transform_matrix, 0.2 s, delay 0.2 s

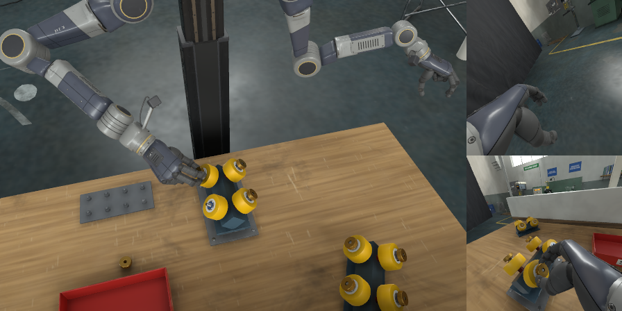R 422 -129 124, 0 71 -71, 98 14 14, 21, tips 16 30 124, 24 66 125, 6 66 125, -10 43 56, -22 42 51. L 266 698 81, 19 16 -97, -49 -84 -23, 62, tips 15 -8 124, 24 -85 125, 6 -85 125, -10 -40 67, -21 -39 59. Base. Camera 1009 -188 870, -63 16 -76, 26 97 0
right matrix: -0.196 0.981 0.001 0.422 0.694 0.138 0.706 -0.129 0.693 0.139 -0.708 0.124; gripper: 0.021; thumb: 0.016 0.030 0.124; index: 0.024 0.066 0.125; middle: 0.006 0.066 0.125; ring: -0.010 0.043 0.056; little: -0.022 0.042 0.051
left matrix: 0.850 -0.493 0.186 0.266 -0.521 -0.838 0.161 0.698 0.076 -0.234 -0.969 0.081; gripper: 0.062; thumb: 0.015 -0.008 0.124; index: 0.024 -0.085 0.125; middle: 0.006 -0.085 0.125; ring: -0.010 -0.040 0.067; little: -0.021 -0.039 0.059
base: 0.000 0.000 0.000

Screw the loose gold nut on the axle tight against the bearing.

right matrix: 0.052 0.999 -0.001 0.422 0.708 -0.036 0.706 -0.128 0.705 -0.037 -0.709 0.124; gripper: 0.007; thumb: 0.017 0.044 0.120; index: 0.023 0.058 0.123; middle: 0.006 0.059 0.123; ring: -0.010 0.042 0.056; little: -0.021 0.041 0.051
left matrix: 0.850 -0.493 0.186 0.266 -0.521 -0.838 0.160 0.698 0.077 -0.233 -0.969 0.081; thumb: 0.015 -0.009 0.124; index: 0.024 -0.084 0.125; ring: -0.010 -0.040 0.066
